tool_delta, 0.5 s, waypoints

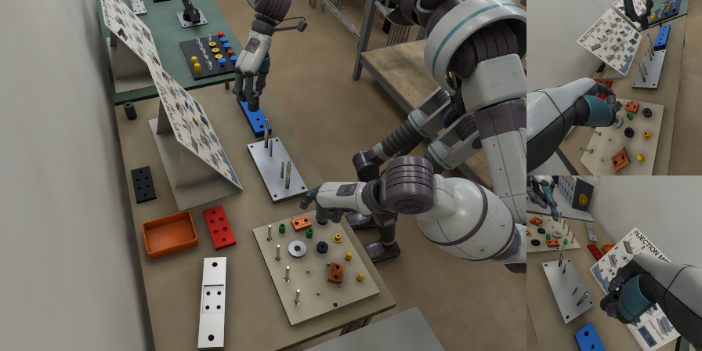R -27 689 901, 0 100 -2, -60 -1 -80, 23, tips 22 37 152, 34 80 154, 8 80 154. L 163 745 491, 0 100 0, 91 0 -42, 0, tips 44 -96 117, 40 -137 149, 8 -50 80. Base. Camera 885, 0 76 65, 100 0 0

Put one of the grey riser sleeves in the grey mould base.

R556508499500501491485t501517495i498490497m500492497 L500499500500500500500t500499500i500500500m500500500 B500500500
